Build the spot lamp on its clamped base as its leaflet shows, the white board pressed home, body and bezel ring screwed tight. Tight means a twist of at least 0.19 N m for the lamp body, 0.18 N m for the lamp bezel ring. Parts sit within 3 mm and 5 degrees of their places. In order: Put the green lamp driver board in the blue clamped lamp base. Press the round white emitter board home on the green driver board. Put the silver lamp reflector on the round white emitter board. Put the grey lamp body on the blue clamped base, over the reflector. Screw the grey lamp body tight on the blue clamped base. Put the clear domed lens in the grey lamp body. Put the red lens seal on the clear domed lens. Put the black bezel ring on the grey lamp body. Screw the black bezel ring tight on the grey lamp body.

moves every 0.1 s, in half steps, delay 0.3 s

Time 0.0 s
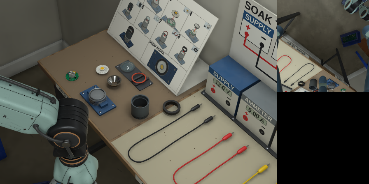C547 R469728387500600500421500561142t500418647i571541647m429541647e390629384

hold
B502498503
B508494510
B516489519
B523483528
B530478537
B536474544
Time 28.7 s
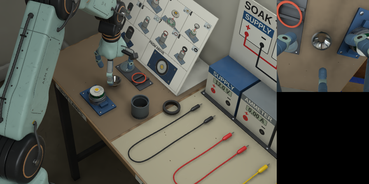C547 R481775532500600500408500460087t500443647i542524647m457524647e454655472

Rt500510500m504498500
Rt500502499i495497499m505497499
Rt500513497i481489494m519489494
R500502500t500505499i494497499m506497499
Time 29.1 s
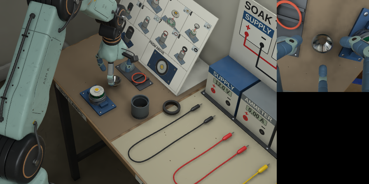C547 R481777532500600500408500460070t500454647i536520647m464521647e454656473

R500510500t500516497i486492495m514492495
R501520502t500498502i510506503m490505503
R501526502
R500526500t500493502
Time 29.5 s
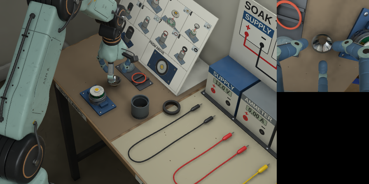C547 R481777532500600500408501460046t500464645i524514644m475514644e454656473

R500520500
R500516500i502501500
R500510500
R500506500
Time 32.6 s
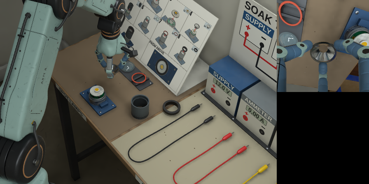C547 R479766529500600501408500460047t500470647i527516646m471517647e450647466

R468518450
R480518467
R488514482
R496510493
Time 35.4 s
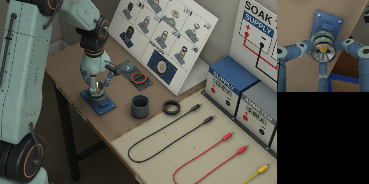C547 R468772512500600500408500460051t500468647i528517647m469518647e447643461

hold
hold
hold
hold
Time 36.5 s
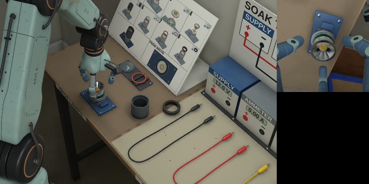C547 R469769512500600500407500464076t500454647i539523647m460523647e446641459

R604494461498524499500
R593500466498522499500
R579504470501522498500
R561510475501522498500
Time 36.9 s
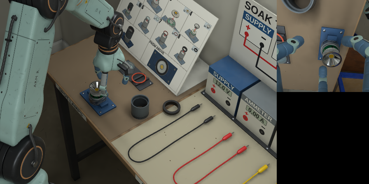C547 R485764506499600500402499481076t500454647i539523647m460523647e453640455

R542512483499518498500
R523514492498514499500
R509512496500510500500
R502506499
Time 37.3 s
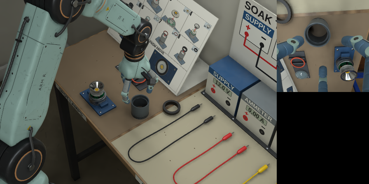C547 R501766500499600500400499497076t500454647i539523647m460523647e460643454

hold
R500500500
hold
R502506501
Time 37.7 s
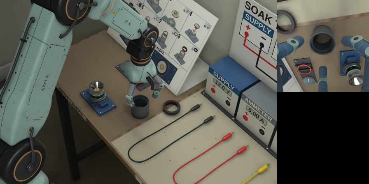C547 R503768499499600500400499503076t500454647i539523647m460523647e461643455

R501516502
R501524502
R499526502
R500526500
R500526500
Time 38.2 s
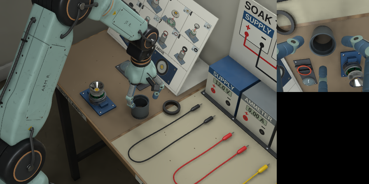C547 R503770500500600500400500503076t500454647i539523647m460523647e462645456

R500524500
R500518500
R500510500
R500508500
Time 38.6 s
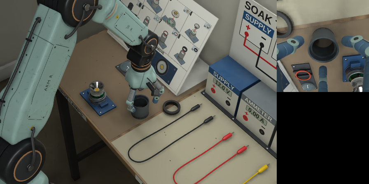C547 R503776500499600500400499503076t500454647i539523647m460523647e464648459

R500506500
hold
hold
hold
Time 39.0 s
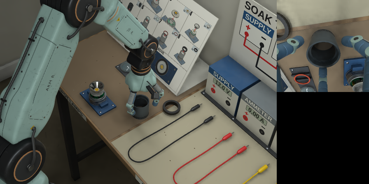C547 R503778500500600500400500503076t500454647i539523647m460523647e465649460

Rt500512500i490494500m510494500
hold
Rt500512500i490494500m510494500
Rt500503499i496498499m504497499
Rt500505498i493496498m507496498
Rt500508497i488493496m511494496
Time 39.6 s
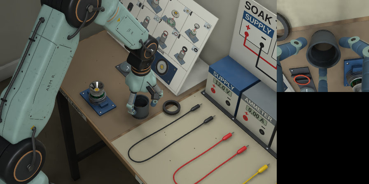C547 R503778500500600500400500503058t500464647i532518647m468519647e465649460

R500498500
R500496500i489494497
R501490498
R501484498
R500480500
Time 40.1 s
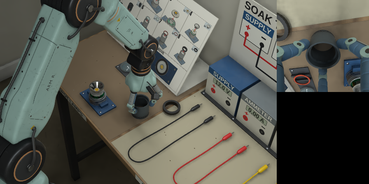C547 R504778500500600500400500503054t500465646i531517646m469517646e465649460

R500474500
R500478500
R500490500
hold
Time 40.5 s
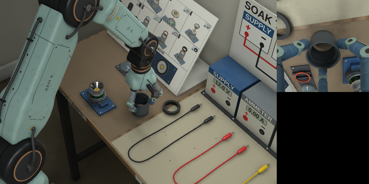C547 R504775500500600500400500503054t500465646i531518646m469518646e463646458

hold
R500498500
hold
hold
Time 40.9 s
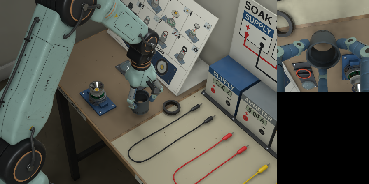C547 R504773500500600500400500503054t500465646i531518646m469518646e463646457

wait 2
R498484499500490500500
R493466502500480500500
R478448506500470500500
R461440514500464500500
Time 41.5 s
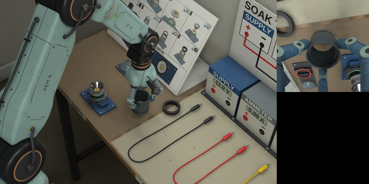C547 R503772500500600500400500502054t500465646i531518646m469518646e462645457

R442446521500462500500
R428460526498462499500
R419474529498462499500
R417482531500462500500
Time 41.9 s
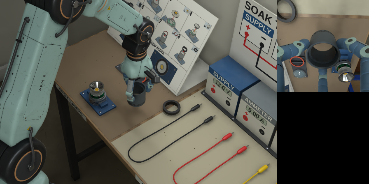C547 R497761502500600501402500478054t500465646i531518646m469518646e454639452

R419490529499464502500
R422496526499466502500
R440502523501472502500
R460506516501480502500
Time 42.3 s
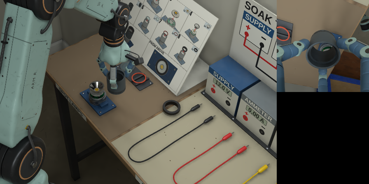C547 R480755508501600500413501451054t500465646i531518646m469518646e446636451

R479510509499488502500
R491508504
hold
hold
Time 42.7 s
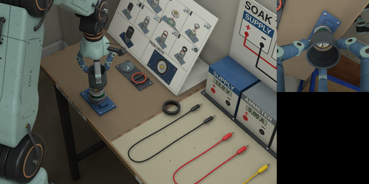C547 R468756512500600500424500435054t500465646i531518646m469518646e443636452

R502500499
hold
R500500500
hold
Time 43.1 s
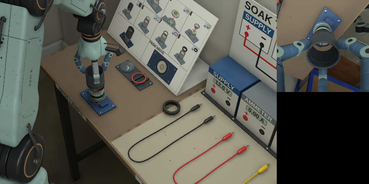C547 R467757513500600500424500435054t500465646i531518646m469518646e443637453

hold
R500502500i490493496
hold
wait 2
R500510500500482500500
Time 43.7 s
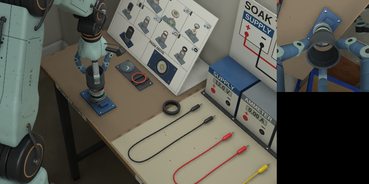C547 R467757513500600500424500435054t500465646i531517646m469518646e443637453

R502520501500466500500
R502526501500474500500
R500526500
R500526500502498499500i489495497m509495497
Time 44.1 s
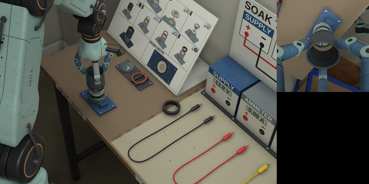C547 R467759513500600500430500428054t500465646i531517646m469518646e444638454

R501526498
R500524500500500500500
R500524500
R500518500
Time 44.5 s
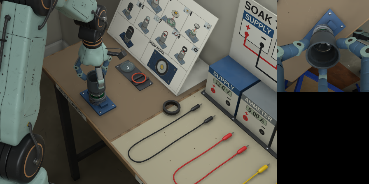C547 R468765513500600500436500423054t500465646i531517646m469518646e445640457

R500510500
R500506500
R500506500
R500504500
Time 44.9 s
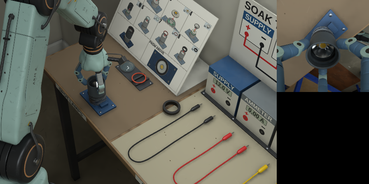C547 R468769513500600500436500423054t500465646i531517646m469518646e446642460

R498504499
hold
hold
R501502498500526500500t500509497i488493496m511494497
R501502498500554500500t500511497i486492495m513493496
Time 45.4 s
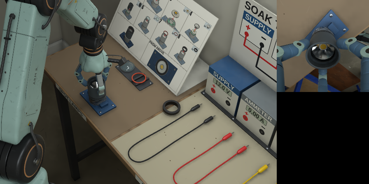C547 R468770513500600500436500423054t500465646i531517646m469517646e446642460

R501502498500582500500
R500502500500604500500
R498502499500614500500
R500502500499616502500
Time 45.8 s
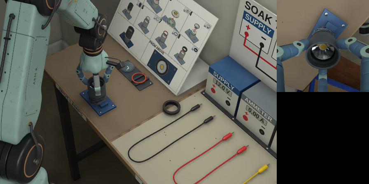C547 R468770513500600500413501452054t500465646i531517646m469517646e446642460

R500502500499614502500
R500502500500614500500
R498502499500616500500
R498500499500614500500
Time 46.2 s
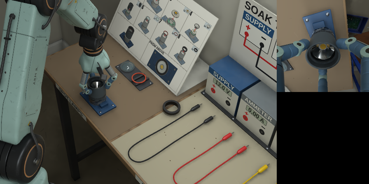C547 R468770513500600500406500535054t500465646i531517646m470518646e446642460

R500500500500614500500
R500500500500616500500
R500500500500614500500
R500500500502616501500
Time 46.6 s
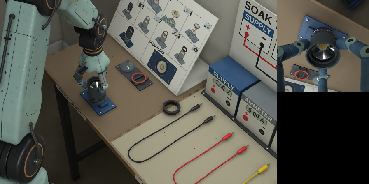C547 R468770513501600500467500594054t500465646i531517646m469518646e446642460

R500500500502616501500
R500500500500616500500
R500500500500614500500
R500500500502614501500i485493496m513491496
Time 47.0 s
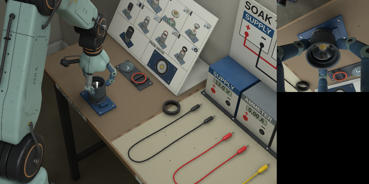C547 R468770513500600500551500586054t500465646i531517646m470518646e446642460

R500500500502616501500
R500500500500616500500
R500500500500614500500
R500500500500616500500
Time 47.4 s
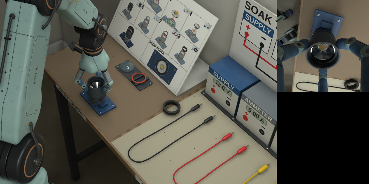C547 R468771513500600500599500516054t500465646i531517646m469517646e446642460

R500500500500616500500
R501500498500616500500
R501500498500614500500
R500500500500612500500
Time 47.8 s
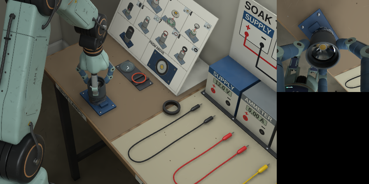C547 R468771513500600500575500434054t500465646i531517646m469517646e446642460

R500500500500594500500
R500500500500570500500
R500500500500538500500
R500500500500514500500
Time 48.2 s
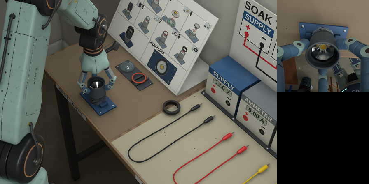C547 R468771513500600500505500400054t500465646i530517646m469517646e446642460

hold
hold
Rt500506498i493496498m507496498
R500500500500496500500t500499500i500499500m501500500
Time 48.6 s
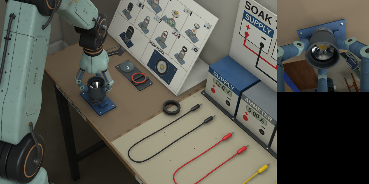C547 R468771513500600500488500401054t500465646i530517646m469517646e446642460

R500500500500490500500t500498500i502501500m498501500
R500500500500482500500t500496500i503502500m497502500
R500500500500460500500t500496500i503502500m497502500
R500500500500434500500
R500500500500414500500i502501500m498501500
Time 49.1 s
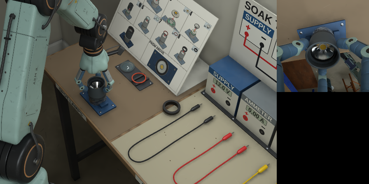C547 R468771513500600500495500400059t500462646i532518646m467518646e446642460

R500500500500400500500t500499500i502501500m499501500
R500500500500396500500
R500500500500392500500m499501501
R500500500500390500500
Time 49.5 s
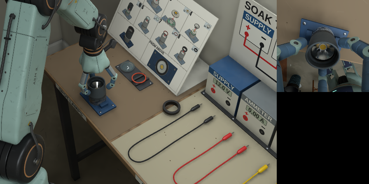C547 R468771513500600500554500416064t500460646i535520646m465519646e446642460

R500500500500392500500
R500500500500392500500i500501501
R500500500500394500500
R500500500500392500500
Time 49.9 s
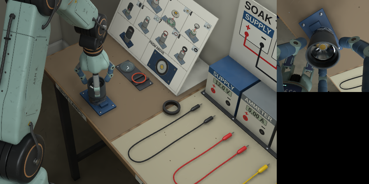C547 R468771513500600500598500483066t500459646i536520646m464520647e446642460

R500502500500392500500
R501502498500392500500
R501500498498392499500
R500498500498394499500
